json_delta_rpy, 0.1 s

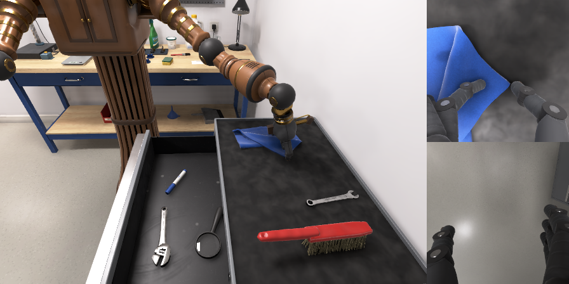R 700 -238 315, 0 0 -100, 0 100 0, 126, tips 0 -75 145, 23 74 147, 0 74 147, -23 74 147. L 549 733 181, -3 28 -96, 100 -4 -4, 37, tips 0 29 145, 23 -103 129, 0 -26 147, -23 -99 133. Camera 1132 426 708, -77 6 -63, 6 100 2

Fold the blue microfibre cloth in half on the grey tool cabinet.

{"left": {"position": {"x": -3.1, "y": -0.1, "z": 0.0}, "grip": 0.13, "thumb": {"thumb_x": 0.0, "thumb_y": -2.0, "thumb_z": -0.9}, "index": {"index_x": 0.0, "index_y": 1.1, "index_z": 0.7}, "middle": {"middle_x": 0.0, "middle_y": 4.5, "middle_z": -1.5}}}
